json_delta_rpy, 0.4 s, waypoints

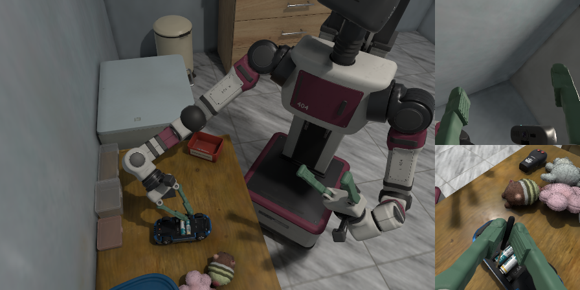R 528 -197 128, 4 82 -57, 96 -19 -21, 6. L 390 87 383, 18 -66 73, 22 75 62, 100. Camera 827 75 909, -56 -33 -76, -53 85 3

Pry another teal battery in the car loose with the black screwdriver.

{"right": {"position": {"x": -2.7, "y": -3.8, "z": 2.0}, "rotation": {"roll": 4.6, "pitch": -3.9, "yaw": -0.2}, "grip": 0.07}, "left": {"position": {"x": -0.1, "y": -0.8, "z": 0.2}}}
